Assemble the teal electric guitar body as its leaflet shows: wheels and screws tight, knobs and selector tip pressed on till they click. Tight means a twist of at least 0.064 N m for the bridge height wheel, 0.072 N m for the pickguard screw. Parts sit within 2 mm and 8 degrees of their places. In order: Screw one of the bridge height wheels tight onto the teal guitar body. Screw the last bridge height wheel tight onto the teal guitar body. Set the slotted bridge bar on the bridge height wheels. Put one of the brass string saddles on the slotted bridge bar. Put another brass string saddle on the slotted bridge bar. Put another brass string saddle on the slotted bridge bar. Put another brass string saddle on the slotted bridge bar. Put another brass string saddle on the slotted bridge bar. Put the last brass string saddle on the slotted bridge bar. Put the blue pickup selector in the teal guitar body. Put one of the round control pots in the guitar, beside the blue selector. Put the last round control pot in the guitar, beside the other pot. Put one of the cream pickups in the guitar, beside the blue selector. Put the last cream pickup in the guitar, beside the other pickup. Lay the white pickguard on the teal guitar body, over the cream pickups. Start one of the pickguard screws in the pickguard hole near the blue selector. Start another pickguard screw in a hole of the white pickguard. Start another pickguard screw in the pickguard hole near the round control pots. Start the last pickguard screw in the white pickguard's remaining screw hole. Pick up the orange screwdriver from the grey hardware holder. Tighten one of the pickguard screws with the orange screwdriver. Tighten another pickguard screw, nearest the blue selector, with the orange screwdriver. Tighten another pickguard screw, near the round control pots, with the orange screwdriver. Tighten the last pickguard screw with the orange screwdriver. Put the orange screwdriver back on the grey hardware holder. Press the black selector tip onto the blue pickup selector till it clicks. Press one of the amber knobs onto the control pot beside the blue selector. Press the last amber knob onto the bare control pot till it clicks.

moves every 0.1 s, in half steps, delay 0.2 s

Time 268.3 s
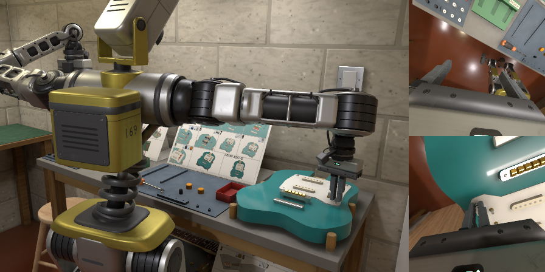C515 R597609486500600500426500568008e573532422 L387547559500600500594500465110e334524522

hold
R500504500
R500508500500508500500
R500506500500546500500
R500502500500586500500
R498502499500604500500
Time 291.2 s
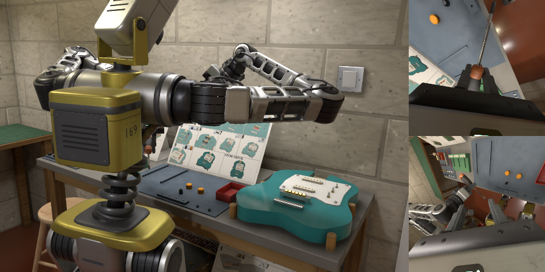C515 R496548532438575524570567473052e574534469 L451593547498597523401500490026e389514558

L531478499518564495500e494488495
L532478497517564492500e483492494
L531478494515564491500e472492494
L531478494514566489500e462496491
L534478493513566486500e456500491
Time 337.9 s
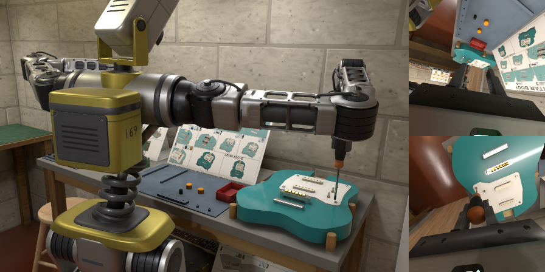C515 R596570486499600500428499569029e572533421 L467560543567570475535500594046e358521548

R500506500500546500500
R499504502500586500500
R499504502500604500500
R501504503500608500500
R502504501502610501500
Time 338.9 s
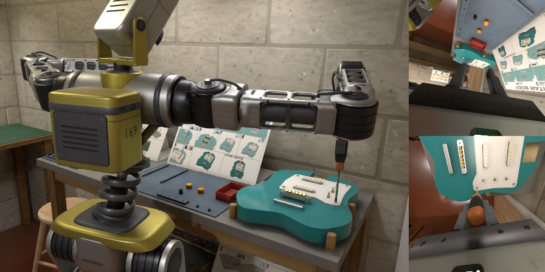C515 R596572487500600500552500585029e573532421 L466560543567570475535500594046e358521548

R503504499500610500500
R503504499500610500500
R503504499500610500500
R503504499500610500500
R501504498501608498500e499508497 Le499500502
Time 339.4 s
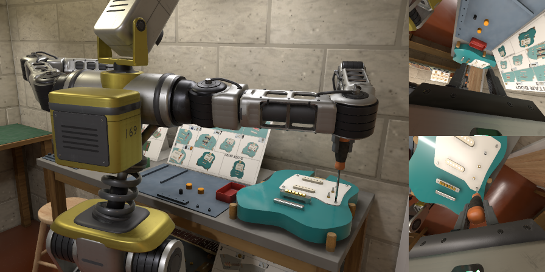C515 R597572487500600500600500499029e573532421 L466560543567570475535500594046e358521548

R501504498501608498500
R501504498500610500500
R501504498500610500500
R501504498500610500500
R501504498500610500500
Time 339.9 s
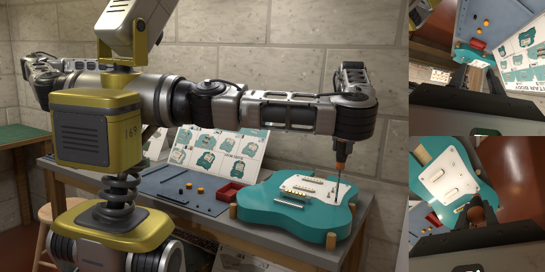C515 R597572486500600500551500414029e572533420 L466560543567570475535500594046e358521548

R501504498500610500500
R499504497500610500500
R499504497500610500500
R498504499500608500500
R498504499499608502500
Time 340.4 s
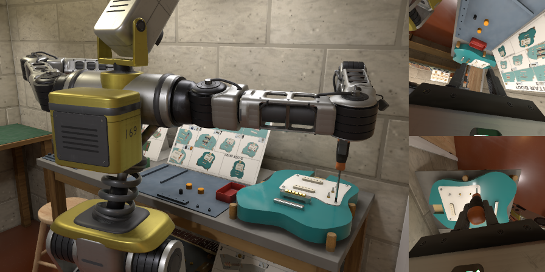C515 R597572486500600501453501412029e572533420 L466560543567570475535500594046e358521548

R500504500499602502500e501506503 Le499500502
R500504500499564502500
hold
R498504499500504500500
hold
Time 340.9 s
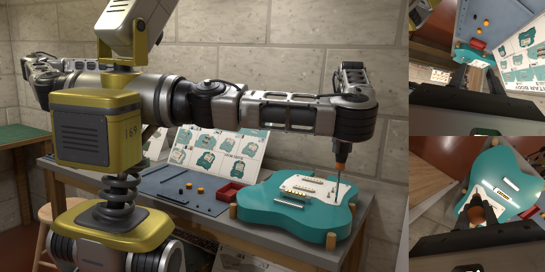C515 R597572486500600501402500480029e572533420 L466560543567570475535500594046e358521548

hold
R500498500499484502500
R500492500499464502500
R500492500497436501500
R502496501500410500500
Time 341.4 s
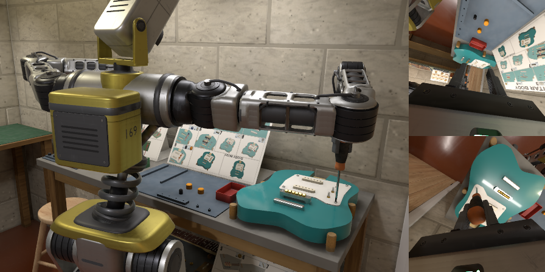C515 R596572486500600501402501478029e572533420 L467560543567570475535500594046e358521548

R502498501500398500500
R503500499500398500500
R502500501500398500500
R502500501500396500500
R502498501500396500500
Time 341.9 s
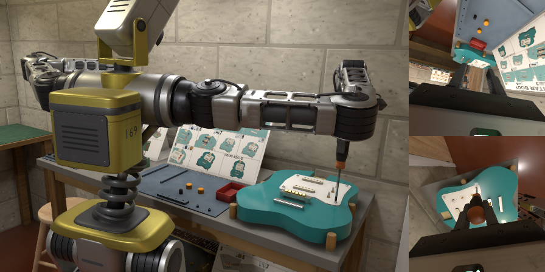C515 R597571486500600500448500414029e572533420 L467560543567570475535500594046e358521548

R502498501500396500500
R501500503500396500500
R501500503502398501500
R499500502502398501500
R499500502500396500500
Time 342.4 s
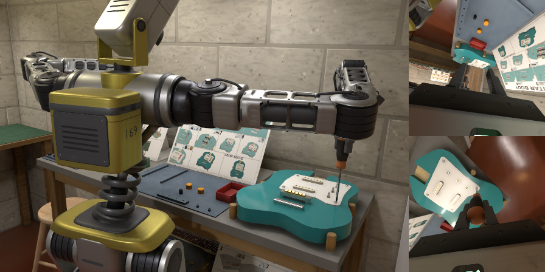C515 R597571486500600499543500410029e573532421 L467560543567570475535500594046e358521548

R499500502500396500500
R499498502500396500500
R497500501500396500500
R497500501500396500500
R499500502500398500500e500504500
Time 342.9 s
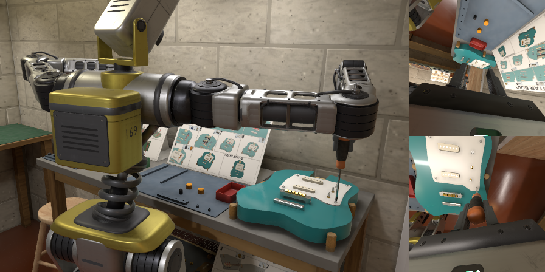C515 R597571487500600500599500485029e573532421 L467560544567570475535500594046e358521548

R499500502500398500500
R498498499500396500500
R496498498500396500500
R498500499499396502500
R498500499499396502500
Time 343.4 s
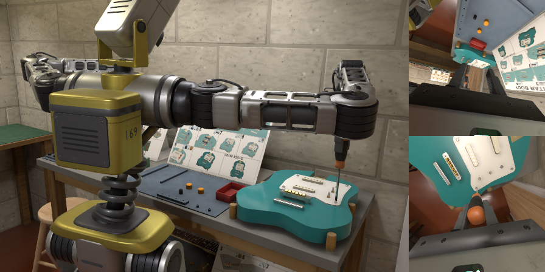C515 R597571487500600500568500574029e573532421 L467560544567570475535500594046e358522548

R498500499500398500500
R499500497500402500500
R501504498500424500500e500508500 Le499500502
R500508500500458500500
R499506502500518500500
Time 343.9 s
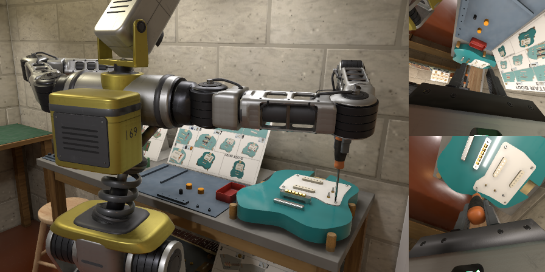C515 R596571487500600500478500598029e572532420 L467560543567570475535500594046e358522548

R499504502500574500500
R501504503500598500500
R502502501502602501500
R502502501502602501500
R502502501500602500500
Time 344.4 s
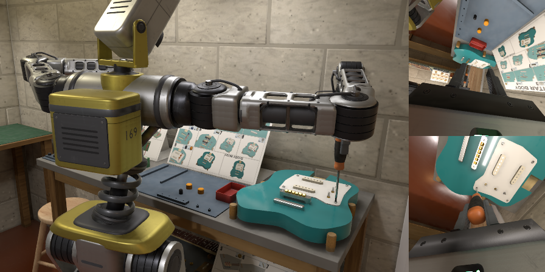C515 R596572487500600499505501600029e573533421 L466560543567570475535500594046e358522548

R502502501500602500500
R502502501500602500500
R503502499500600500500
R503502499500600500500
R501502498501602498500
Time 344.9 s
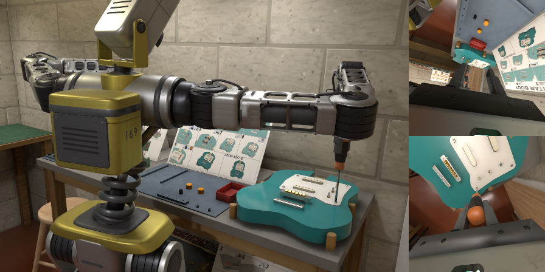C515 R597572487500600499585500552029e573532421 L466560543567570475535500594046e358522548

R501502498501602498500
R503502499500600500500
R503502499500600500500
R501502498498602499500
R501502498499602497500
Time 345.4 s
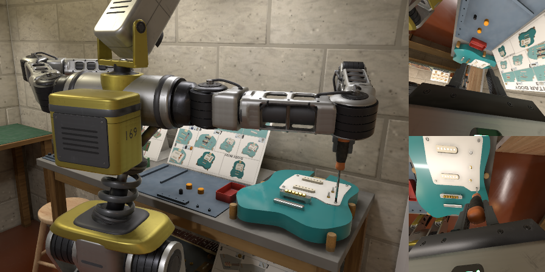C515 R597572487499600500592500461029e573532421 L466560543567570475535500594046e358522548

R501502498500602500500
R501502498500602500500
R499502497498600499500
R499502497498600499500
R499502497500602500500
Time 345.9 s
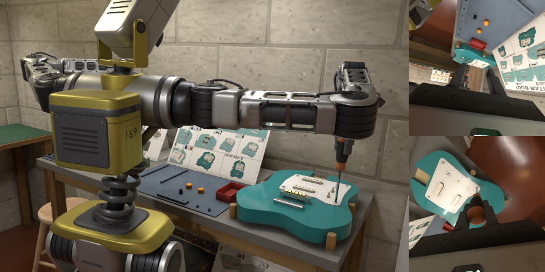C515 R597572486499600500520500402029e572532420 L466560543567570475535500594046e358522548

R499502497500602500500
R498502499498600499500
R498502499498600499500
R498502499500602500500
R498502499499596502500
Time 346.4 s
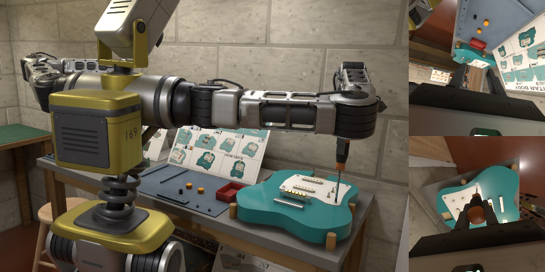C515 R597572486500600501432501427029e572532419 L466560543567570475535500594046e358522548

R500502500499558502500
R500502500497520501500e502500501
hold
hold
R500498500500484500500
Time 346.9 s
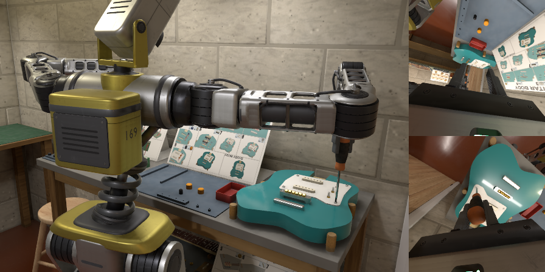C515 R597572486500600500402500483029e572531419 L466560544567570475535500594046e358522548

R500492500500464500500
R501492498500434500500
R502496501500410500500
R502500501500400500500
R502500501500396500500
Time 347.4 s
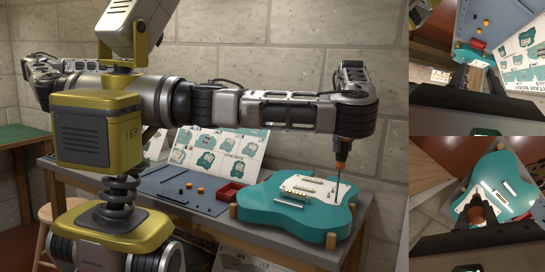C515 R597571486500600500410500456029e572531419 L467560543567570475535500594046e358522548

R503498499500396500500
R502498501500398500500
R501500503500398500500
R501500503500396500500
R502500501500396500500
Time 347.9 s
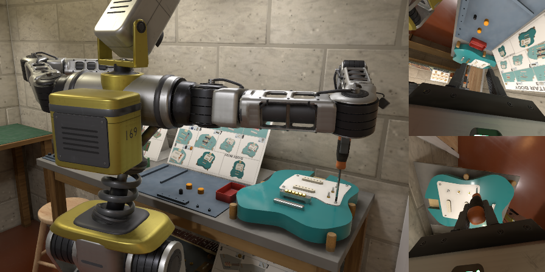C515 R597571486500600500485500401029e572531420 L467560543567570475535500594046e358521548

R499500502500396500500
R499498502500396500500
R499498502500396500500
R499500502500396500500
R499500502502396501500
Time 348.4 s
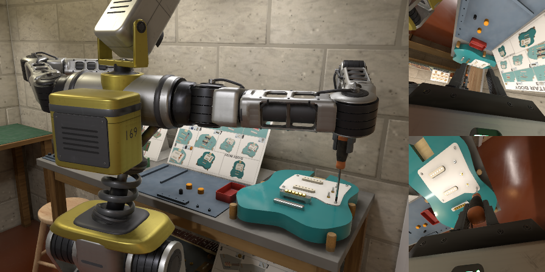C515 R597571486500600500574500432029e573531421 L467560543567570475535500594046e358521548

R499500502502398501500
R497500501500398500500
R497500501500396500500
R497498501500396500500
R498498499500396500500
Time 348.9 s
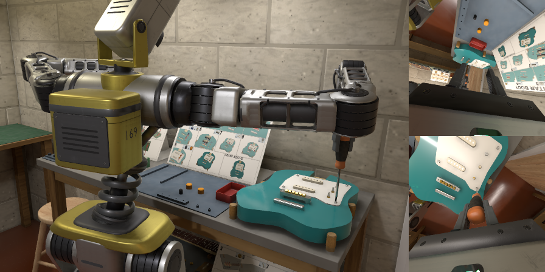C515 R597571487500600500597500523029e573531421 L467560543567570475535500594046e358521548

R498500499500396500500
R498500499500398500500e501504498
R498500499500398500500
R501500498500396500500
R499500497500400500500
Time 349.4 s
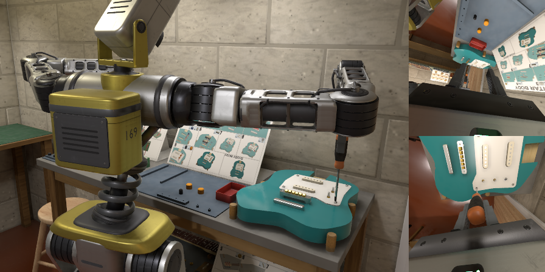C515 R596571487500600500535500594029e572531420 L467560543567570475535500594046e358522548

R499504497500424500500
R500508500500460500500
R500508500500522500500
R499504502500576500500
R501504503499600502500
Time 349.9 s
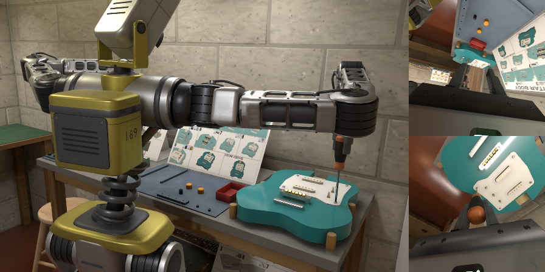C515 R596572486500600500462500592029e572531420 L467560543567570475535500594046e358522548

R501502503499604502500
R502502501500606500500
R502502501500606500500
R502502501500606500500
R502502501500604500500
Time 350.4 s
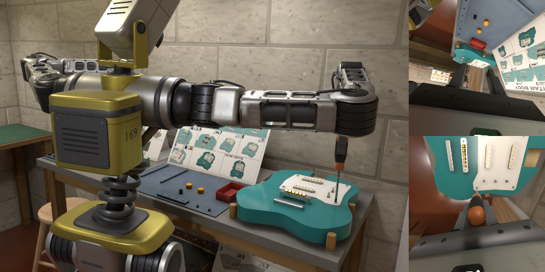C515 R597572487500600499545500589029e572531421 L466560543567570475535500594046e358522548

R502502501501604498500
R503502499501604498500
R503502499500604500500e502502496
R503502499500606500500
R501502498501606498500
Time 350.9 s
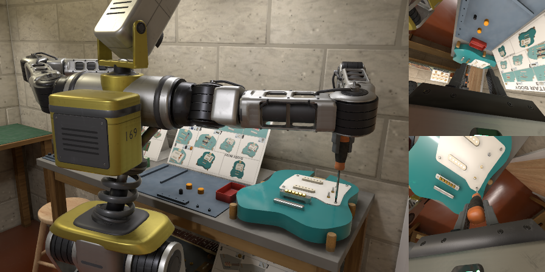C515 R597572487500600499599500511029e572531421 L466560543567570475535500594046e358522548

R501502498501604498500
R501502498500604500500
R501502498500604500500e500506500 Le499500502
R501502498498604499500
R501502498498606499500
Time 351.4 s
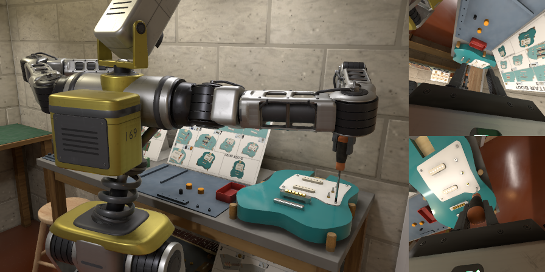C515 R597572486499600500564501423029e572531420 L466560543567570475535500594046e358522548

R499502497500606500500
R499502497498604499500
R498502499498604499500
R498502499498598499500
R501502498500562500500
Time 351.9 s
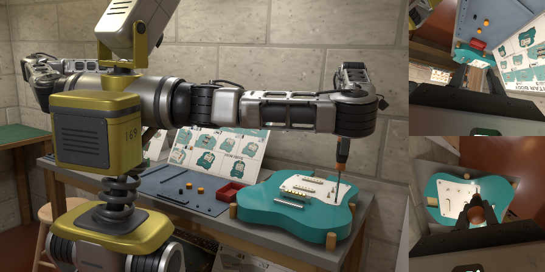C515 R597572486500600501470500405029e572531420 L466560543567570475535500594046e358522548

R501502498
hold
hold
R500494500498486499500
R500486500500464500500
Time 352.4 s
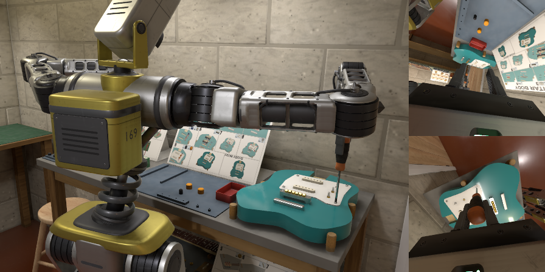C515 R597572486500600501430501428029e572531419 L466560543567570475535500594046e358522548

R497470501500438500500
R493460506500416500500
R487472514500402500500
R483488519500394500500
R478498519500392500500
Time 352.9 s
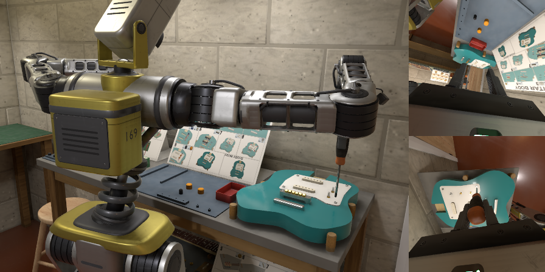C515 R596566486500600500468500405029e573531421 L467560543567570475535500594046e358522548

R477500520500392500500
R477500522500390500500
R477498522500390500500
R476500520500390500500
R476500520500390500500
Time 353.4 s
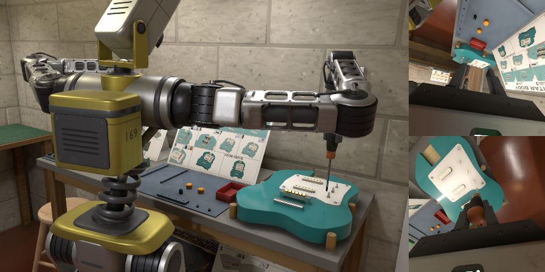C515 R591565492500600500564500423029e574532425 L467560543567570475535500594046e358522548

R477500520500390500500
R477500522499390502500
R477500520499392502500
R477498520500392500500
R477498520502390501500e505500518
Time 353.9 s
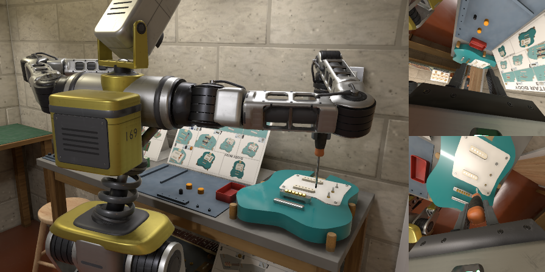C515 R584565497500600500599500516029e575533430 L467560543567570475535500594046e358522548

R477500522500390500500e502498519 Le498498499
R477500522500390500500e506500520
R477500522500390500500e503504521
R477500520500392500500e503502521
R477500520500392500500
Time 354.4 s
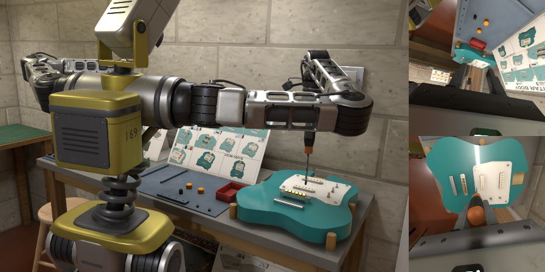C515 R578565503500600500536500593029e576534435 L467560543567570475535500594046e358522548

R477500520500390500500
R476500520500390500500
R477500520500390500500
R478502519500394500500
R484514517500418500500
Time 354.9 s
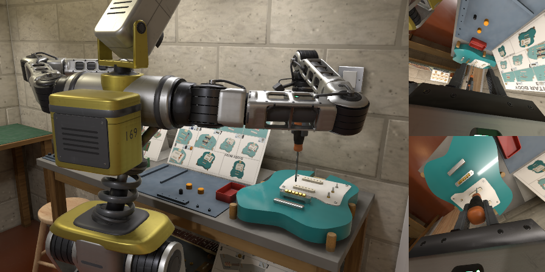C515 R571565509500600500438500579029e577535441 L467560544567570475535500594046e358522548

R488524512500444500500
R493518506500470500500
R497506501
hold
hold
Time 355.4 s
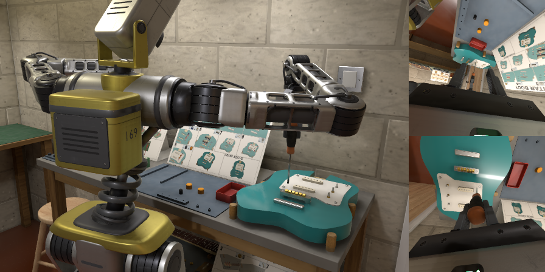C515 R567569513500600500403500523029e577537445 L467560543567570475535500594046e358522548

hold
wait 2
R490502502
R480506504
R483510503
R492510503
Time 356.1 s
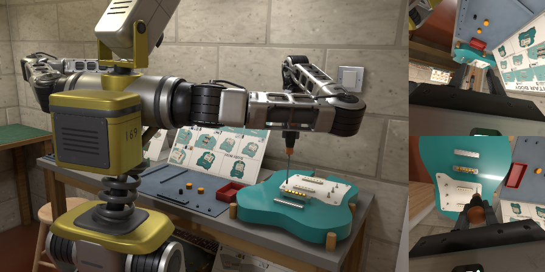C515 R566569513500600501403500523029e577537445 L467560543567570475535500594046e358522548

R499510502
R500508500500506500500
R500506500500544500500
R499506502500586500500
R499504502499606502500e500494504
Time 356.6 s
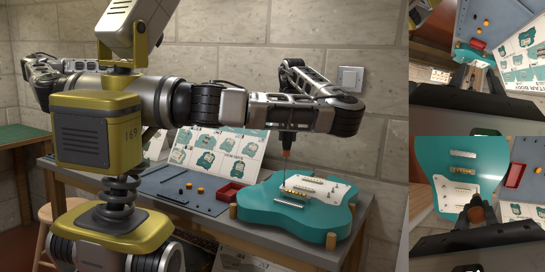C515 R564571514500600500404500529029e577537446 L466560543567570475535500594046e358522548

R499504502499610502500
R499504502500610500500
R499504502500608500500
R501504503502608501500
R502504501502610501500
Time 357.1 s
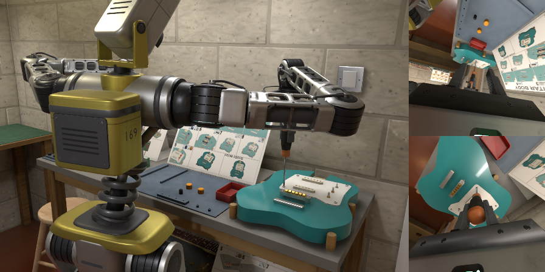C515 R564572514501600500472501596029e577537446 L466560543567570475535500594046e358522548

R502504501502610501500
R504504502502610501500
R504504502502610501500
R504504502500610500500
R502504501500610500500e501494498
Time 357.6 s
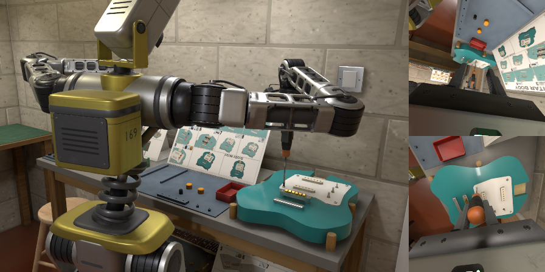C515 R565572514500600500567500574029e577537446 L466560543567570475535500594046e358522548

R502504501500610500500
R502504501501608498500
R503504499501608498500
R503504499501610498500
R503504499500610500500
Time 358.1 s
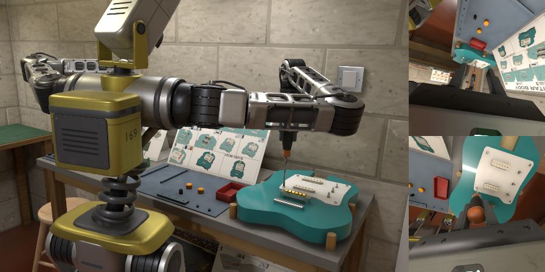C515 R565572514500600499598500481029e577537446 L466560543567570475535500594046e358522548

R503504499500610500500
R501504498501610498500
R501504498501610498500
R501504498500610500500e501494494
R501504498500610500500
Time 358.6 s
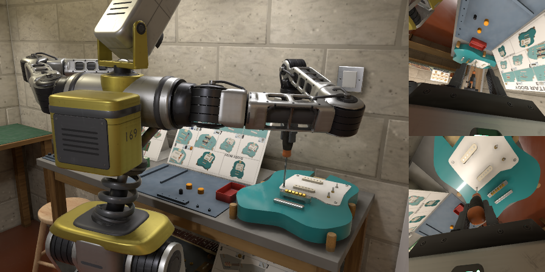C515 R565572514500600500534500406029e577537446 L466560543567570475535500594046e358522548

R500504500500608500500
R500504500500608500500
R500504500500602500500
R500504500500564500500
R500504500500524500500
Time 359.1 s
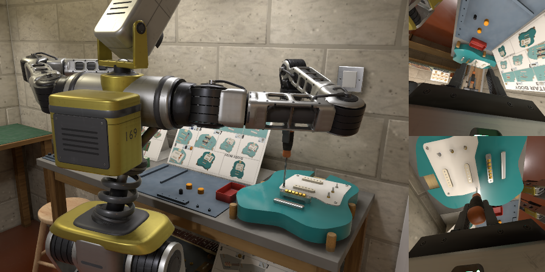C515 R565572514500600500438500422029e577536445 L466560543567570475535500594046e358522548

hold
hold
R500498500500484500500
R500492500500464500500
R502492501500434500500
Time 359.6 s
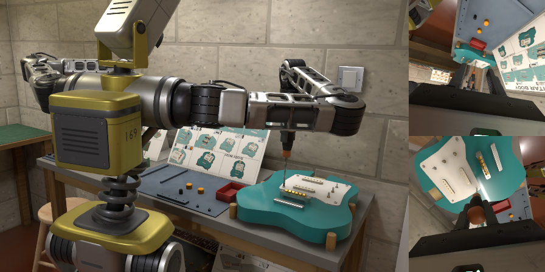C515 R565572514500600500425500434029e577537445 L466560543567570475535500594046e358522548

R502496501500410500500
R502500501500400500500
R502500501500398500500
R502498501501396498500
R501498503501396498500e501496498
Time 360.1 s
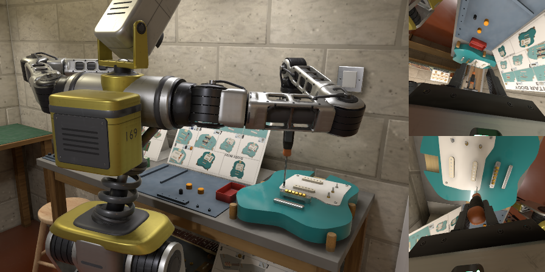C515 R565571514499600500489500401029e577537446 L467560543567570475535500594046e358522548

R499500502500398500500
R499500502500398500500
R499500502500396500500
R499500502500396500500
R499500502500396500500
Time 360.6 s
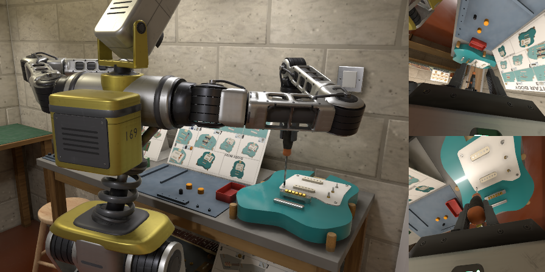C515 R565571514500600500576500435029e577537446 L467560543567570475535500594046e358522548

R499500502500396500500
R498498499500398500500
R498500499500398500500e501494498
R498500499500396500500
R499498502500396500500
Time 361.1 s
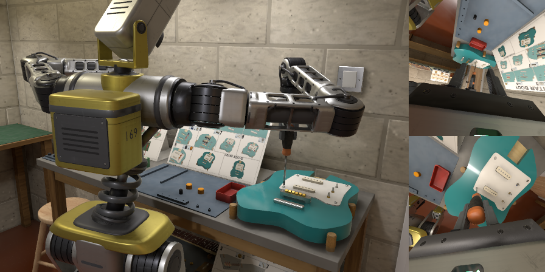C515 R565571514500600500596500527029e577537447 L467560543567570475535500594046e358522548

R498500499500396500500
R498500499500396500500
R498500499500398500500
R498500499500398500500
R499500497500396500500
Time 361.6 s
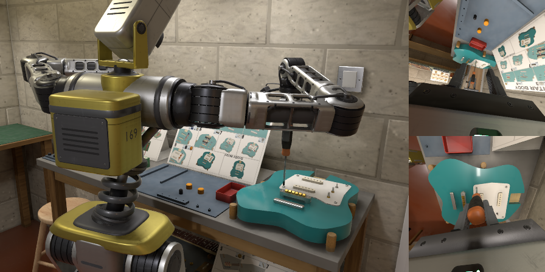C515 R564571514500600500531500595029e577537446 L467560543567570475535500594046e358522548

R501498498500396500500
R501498498498396499500
R499500497498402499500
R498506499500424500500e501496494
R500510500500458500500
